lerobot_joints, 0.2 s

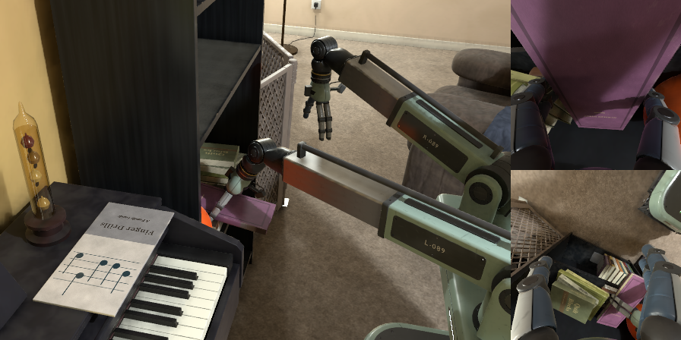R joints 36 106 169 0 -106 -155, 511 -500 232, 0 0 -100, -50 87 0, 126, tips 0 -75 146, 12 74 147, -12 74 147. L joints -33 88 265 -10 -59 -62, 743 -238 72, 49 -14 -86, 16 99 -7, 123, tips 0 77 144, 12 -66 147, -12 -61 147. Torso joints 336. Camera 431 952 954, 15 -84 -53, -98 -20 4
{"right_j1.pos": 35.5, "right_j2.pos": 106.5, "right_j3.pos": 168.7, "right_j4.pos": -0.1, "right_j5.pos": -106.1, "right_j6.pos": -155.3, "right_grip.pos": 100, "right_thumb_x.pos": 0.0, "right_thumb_y.pos": -74.9, "right_thumb_z.pos": 145.6, "right_index_x.pos": 11.5, "right_index_y.pos": 73.6, "right_index_z.pos": 146.7, "right_middle_x.pos": -11.5, "right_middle_y.pos": 73.6, "right_middle_z.pos": 146.7, "left_j1.pos": -33.1, "left_j2.pos": 87.8, "left_j3.pos": 265.2, "left_j4.pos": -10.3, "left_j5.pos": -58.9, "left_j6.pos": -61.8, "left_grip.pos": 98, "left_thumb_x.pos": 0.0, "left_thumb_y.pos": 76.7, "left_thumb_z.pos": 144.1, "left_index_x.pos": 11.5, "left_index_y.pos": -65.9, "left_index_z.pos": 146.6, "left_middle_x.pos": -11.5, "left_middle_y.pos": -61.2, "left_middle_z.pos": 147.5, "t1.pos": 335.5}

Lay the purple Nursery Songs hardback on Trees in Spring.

{"right_j1.pos": 35.5, "right_j2.pos": 106.5, "right_j3.pos": 168.5, "right_j4.pos": -0.1, "right_j5.pos": -106.1, "right_j6.pos": -155.3, "right_grip.pos": 100, "right_thumb_x.pos": 0.0, "right_thumb_y.pos": -74.9, "right_thumb_z.pos": 145.6, "right_index_x.pos": 11.5, "right_index_y.pos": 73.6, "right_index_z.pos": 146.8, "right_middle_x.pos": -11.5, "right_middle_y.pos": 73.6, "right_middle_z.pos": 146.8, "left_j1.pos": -32.8, "left_j2.pos": 87.5, "left_j3.pos": 270.9, "left_j4.pos": -10.2, "left_j5.pos": -58.6, "left_j6.pos": -62.1, "left_grip.pos": 86, "left_thumb_x.pos": 0.0, "left_thumb_y.pos": 65.0, "left_thumb_z.pos": 148.4, "left_index_x.pos": 11.5, "left_index_y.pos": -66.0, "left_index_z.pos": 146.5, "left_middle_x.pos": -11.5, "left_middle_y.pos": -40.9, "left_middle_z.pos": 149.2, "t1.pos": 335.7}
